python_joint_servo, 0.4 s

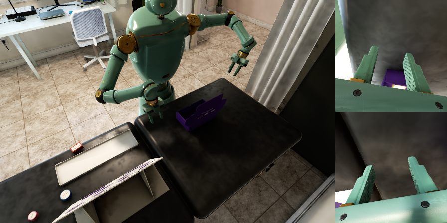R joints 42 48 -33 126 97 -130 95, 466 -260 775, 21 1 -98, -2 100 0, 53. L joints 74 86 -69 110 131 -87 -46, 432 385 819, 0 -37 -93, 100 -1 0, 40. Torso joints 199. Base. Camera 1068 -556 1578, -57 35 -74, 54 84 -2
right.servo_j([0.730, 0.835, -0.584, 2.201, 1.687, -2.264, 1.655])
right.gripper.move(0.053)
left.servo_j([1.288, 1.501, -1.204, 1.915, 2.285, -1.517, -0.802])
left.gripper.move(0.040)
torso.move(0.199)
base.move(0.000, 0.000, 0.000)

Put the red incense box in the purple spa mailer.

right.servo_j([0.259, 1.113, -0.135, 2.228, 1.626, -1.918, 1.181])
left.servo_j([1.288, 1.500, -1.204, 1.915, 2.284, -1.518, -0.800])
